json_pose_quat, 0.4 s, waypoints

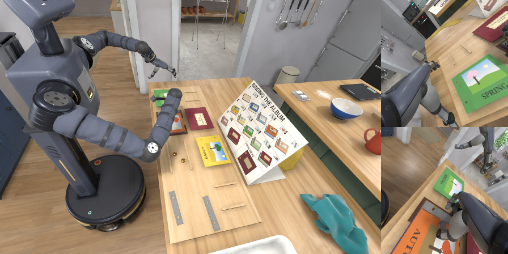R 473 77 21, -1 1 -100, 0 100 1, 20, tips 17 22 107, 17 71 108, 7 43 70, -10 40 62, -22 39 56. L 467 319 103, 1 0 -100, -100 -1 -1, 96, tips 15 35 107, 21 -129 108, 5 -130 109, -13 -130 105, -30 -124 84. Base. Camera 369 -740 725, 21 68 -71, 97 -22 7
{"right": {"position": [0.473, 0.077, 0.021], "rotation": [0.004, -0.001, -1.000, -0.004], "gripper": 0.020, "thumb": [0.017, 0.022, 0.107], "index": [0.017, 0.071, 0.108], "middle": [0.007, 0.043, 0.070], "ring": [-0.010, 0.040, 0.062], "little": [-0.022, 0.039, 0.056]}, "left": {"position": [0.467, 0.319, 0.103], "rotation": [0.003, -0.709, 0.705, -0.003], "gripper": 0.096, "thumb": [0.015, 0.035, 0.107], "index": [0.021, -0.129, 0.108], "middle": [0.005, -0.130, 0.109], "ring": [-0.013, -0.130, 0.105], "little": [-0.030, -0.124, 0.084]}, "base": [0.000, 0.000, 0.000]}

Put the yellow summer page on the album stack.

{"right": {"position": [0.473, 0.077, 0.027], "gripper": 0.021, "index": [0.017, 0.072, 0.108], "middle": [0.007, 0.043, 0.073], "ring": [-0.010, 0.039, 0.065], "little": [-0.021, 0.038, 0.058]}, "left": {"rotation": [0.004, -0.709, 0.705, -0.004], "thumb": [0.015, 0.036, 0.107], "ring": [-0.013, -0.130, 0.106]}}
